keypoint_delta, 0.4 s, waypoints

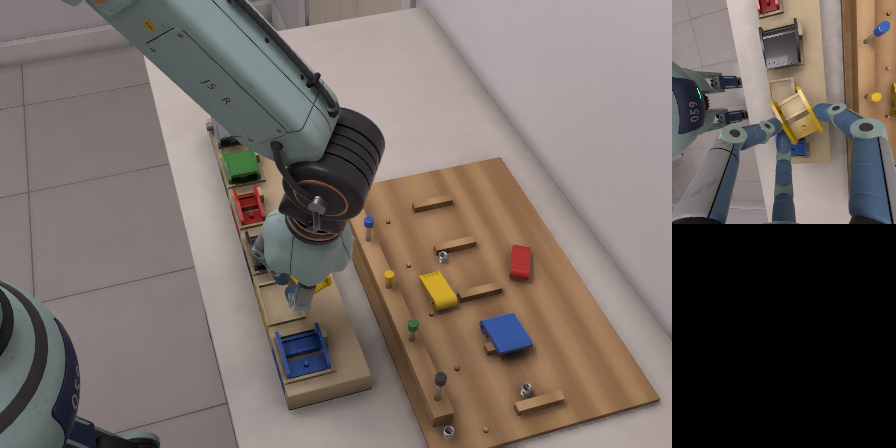R -49 680 554, -19 95 26, 90 27 -34, 30, tips 0 -11 146, 40 23 147, -10 5 147. Base. Camera 794, 0 73 69, 100 0 0

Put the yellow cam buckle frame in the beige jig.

R462511504530501522510499503t500501500i498498500m501500500 B500500500
